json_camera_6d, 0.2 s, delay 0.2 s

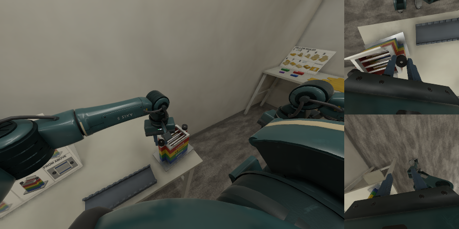R 336 112 413, 0 77 64, 38 59 -71, 50. L -47 120 501, 0 77 64, -99 10 -12, 29. Base. Head -32 40. Camera 576, 0 -77 -64
{"right": {"position": [0.336, 0.112, 0.413], "rotation": [0.925, -0.244, 0.292, 0.380, 0.593, -0.710], "gripper": 0.050}, "left": {"position": [-0.047, 0.120, 0.501], "rotation": [0.158, 0.634, -0.757, -0.987, 0.102, -0.121], "gripper": 0.029}, "base": [0.000, 0.000, 0.000], "head": [-0.563, 0.698]}

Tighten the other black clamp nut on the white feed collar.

{"right": {"position": [0.336, 0.112, 0.413], "rotation": [0.925, -0.244, 0.292, 0.380, 0.593, -0.710], "gripper": 0.050}, "left": {"position": [-0.047, 0.120, 0.501], "rotation": [0.133, 0.636, -0.760, -0.991, 0.086, -0.102], "gripper": 0.050}, "base": [0.000, 0.000, 0.000], "head": [-0.564, 0.698]}
